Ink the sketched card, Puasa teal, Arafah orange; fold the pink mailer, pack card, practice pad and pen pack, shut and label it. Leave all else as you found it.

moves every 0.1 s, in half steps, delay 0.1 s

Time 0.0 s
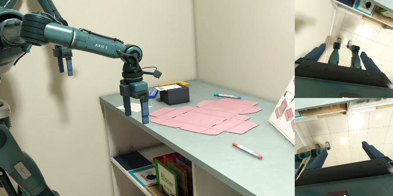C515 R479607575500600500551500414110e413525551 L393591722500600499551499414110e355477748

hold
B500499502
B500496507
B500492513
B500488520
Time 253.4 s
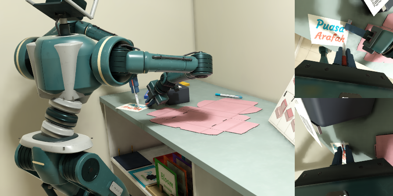C515 R485636725452565559541576450011e540576627 L472618715513598487572482434011e398535740

L487486515
L482480525
L478476535
L483474541
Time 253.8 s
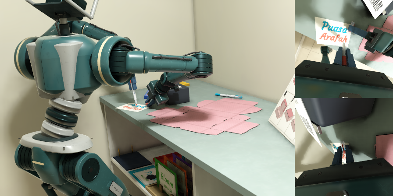C515 R485636725452565559541576450011e540576627 L468614720513598487572482434011e392534742

L492472541
L496472542
L499470542
L500472544e490492498
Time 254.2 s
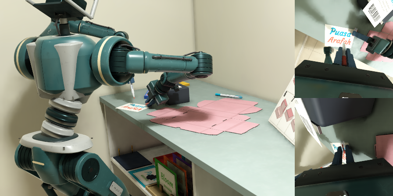C515 R485636725452565559541576450011e540576627 L467608729513598487572482434011e388534743

L500474541
L501480533
L501486524
L501492513
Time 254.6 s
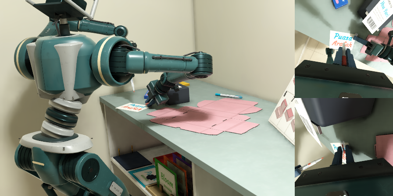C515 R485636725452565559541576450011e540576627 L467603737513598487572482434011e386533743

L501498504
hold
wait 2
R500500497500496497500 L500498500499500499500
R500488494502494496500 L499492499497498497500
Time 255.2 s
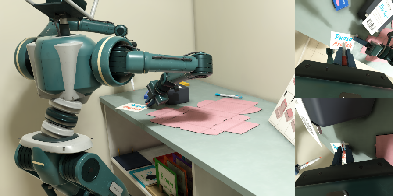C515 R485636725452565559541576450011e540576627 L467603737513598487572482434011e386533743

R499472490503492494500 L496488498494498494500
R497460489507488493500e506478486 L494484497495498491500
R496460487512484489500 L493482496495498491500
R495462489513480488500 L494482494493498493500
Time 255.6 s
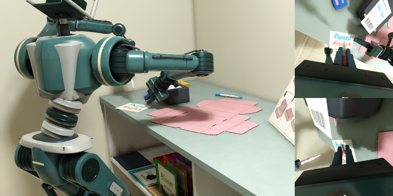C515 R485629723451565558549576457011e541572624 L466600737518597484572476435011e381533744

R496470490513478488500 L493484496493496493500
R496474490514476486500 L493484496493496493500
R495480491514476486500 L493482496495498491500
R495484491514478486500 L494482494495498491500
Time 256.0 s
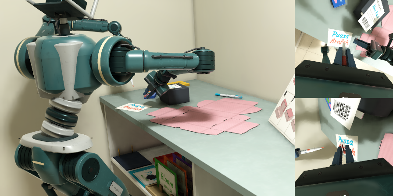C515 R484623720448564557563573474011e542571621 L464596735524595479572468439011e376533745

R494484494514478486500 L494482494493498493500
R496486493513478485500 L493482496493498493500
R496486493514478486500 L493484496493498493500
R496484493514476486500 L494484494495498491500
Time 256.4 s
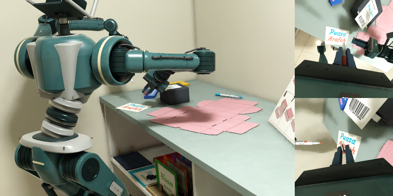C515 R483619719446564554573568494011e542572620 L463592734530592475571461441011e371534745

R497486494514476486500 L494484494496498493500
R497488494514478486500 L493482496493498493500
R496486493514478486500 L493482493493498493500
R496484493513478485500e501490499 L492484494495496491500e477498497
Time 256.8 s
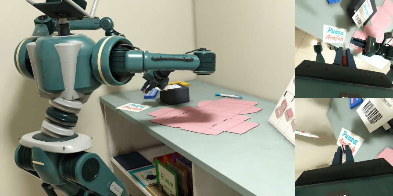C515 R482616717443564552579559515011e542572619 L462588733536589472570454444011e366535746

R497484494513478485500e501490501 L493482496495496491500
R497486494514476486500e500496500 L493484496493498493500
R497486494514476486500 L494484494493498493500
R497486494514478486500 L494484494493498493500
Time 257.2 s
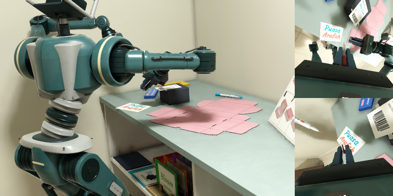C515 R481613716441565548581547535011e542570620 L460584732542585469568448448011e362535745

R496488493514478486500 L494484494495498491500
R496486493514478486500 L496484496495498491500
R496486493514478486500 L497484494493498493500
R496484493514478486500 L496486493493498493500
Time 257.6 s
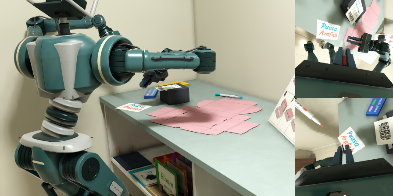C515 R480610714441566546578533553011e542570619 L459581731548581466565441452011e358536745

R499484493513478485500 L496490493495498491500
R499484493513476485500 L499492493495498491500
R497486494514476486500 L502494493493496493500
R496484498514478486500 L504496490493498493500
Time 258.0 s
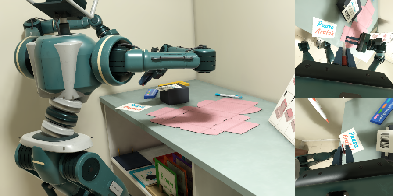C515 R479606712440568542570518569011e542569620 L459579729553576463562435456011e354538745

R496480501514478486500 L510502488495498491500
R494476506514478486500 L513508488495498491500
R491476511512482489500 L510508490494498494500
R488478514509488492500 L507506493496498496500
